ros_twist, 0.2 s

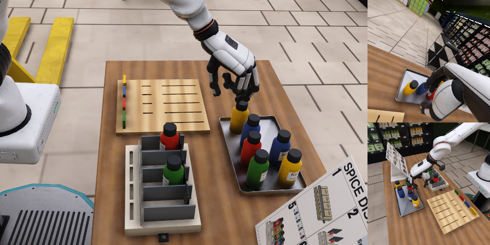R 707 32 1016, 0 0 -100, 97 -23 0, 41, tips 21 35 176, 34 98 178, 9 98 178, -14 57 94, -30 56 84. Base. Camera 534 -839 1644, 5 76 -65, 100 -1 6

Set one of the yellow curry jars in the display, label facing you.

twist: {linear: {x: 0.050, y: 0.037, z: -0.002}, angular: {x: -0.01, y: 0.00, z: 0.70}}
gripper: {position: 0.041}
thumb: {thumb_x: 0.000, thumb_y: 0.000, thumb_z: 0.000}
index: {index_x: 0.000, index_y: 0.000, index_z: 0.000}
middle: {middle_x: 0.000, middle_y: 0.000, middle_z: 0.000}
ring: {ring_x: 0.000, ring_y: 0.000, ring_z: 0.000}
little: {little_x: 0.000, little_y: 0.000, little_z: 0.000}
cmd_vel: {linear: {x: 0.000, y: 0.000}, angular: {z: 0.00}}
